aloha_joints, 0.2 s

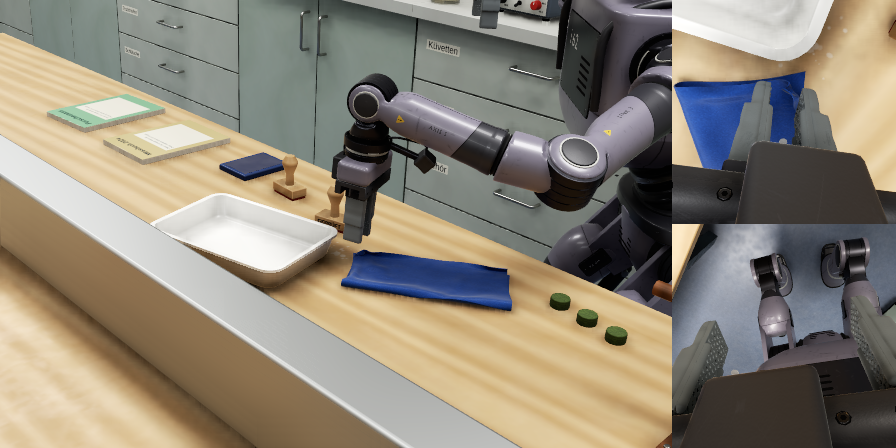R joints 135 -4 -94 71 -45 98 -103, 335 65 322, 0 0 -100, 0 -100 0, 94. L joints 65 45 -49 74 66 -102 -6, 538 374 51, 6 -3 -100, -41 -91 0, 21. Torso joints 271. Camera 561 1562 610, 1 -91 -42, -100 -3 4
[1.131, 0.787, -0.849, 1.284, 1.156, -1.782, -0.097, 0.22, 2.357, -0.077, -1.633, 1.244, -0.787, 1.704, -1.790, 1.00, 0.271]

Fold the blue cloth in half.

[1.163, 0.790, -0.867, 1.234, 1.180, -1.782, -0.393, 0.22, 2.357, -0.077, -1.633, 1.245, -0.787, 1.704, -1.790, 1.00, 0.270]
